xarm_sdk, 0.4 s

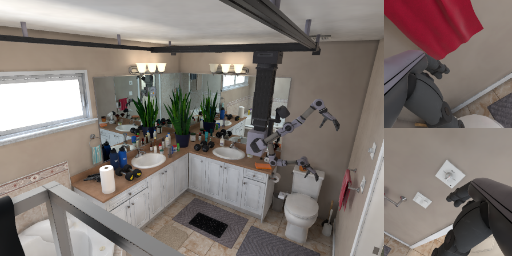R 599 -172 1713, 0 0 -100, 100 0 0, 96, tips 15 -12 123, 26 105 124, 5 106 125, -16 106 122, -40 102 103. L 537 316 984, 0 0 -100, -100 0 0, 96, tips 15 12 123, 26 -105 124, 5 -106 125, -16 -106 122, -40 -102 103. Base. Camera 575 -2231 2222, -52 81 -29, 84 54 1
right.set_servo_cartesian([598.6, -171.7, 1712.7, -180.0, 0.0, 90.0])
right.set_gripper_position(850)
right.move_thumb(15.0, -11.9, 123.1)
right.move_index(25.9, 105.4, 124.4)
right.move_middle(5.0, 106.2, 125.3)
right.move_ring(-16.1, 106.2, 121.8)
right.move_little(-39.7, 102.0, 103.2)
left.set_servo_cartesian([536.5, 316.2, 983.6, 180.0, 0.0, -90.0])
left.set_gripper_position(850)
left.move_thumb(15.0, 11.9, 123.1)
left.move_index(25.9, -105.4, 124.4)
left.move_middle(5.0, -106.2, 125.3)
left.move_ring(-16.1, -106.3, 121.7)
left.move_little(-39.7, -102.0, 103.2)
base.move(0.0, 0.0, 0.0)

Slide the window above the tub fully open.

right.set_servo_cartesian([606.0, -173.5, 1710.7, -181.7, 0.7, 88.5])
right.set_gripper_position(807)
right.move_thumb(15.0, -4.9, 124.1)
right.move_index(24.9, 98.4, 125.5)
right.move_middle(5.0, 99.2, 125.3)
right.move_ring(-15.1, 99.2, 121.7)
right.move_little(-38.7, 97.0, 106.2)
left.set_servo_cartesian([542.5, 312.8, 993.5, 181.1, 0.2, -91.0])
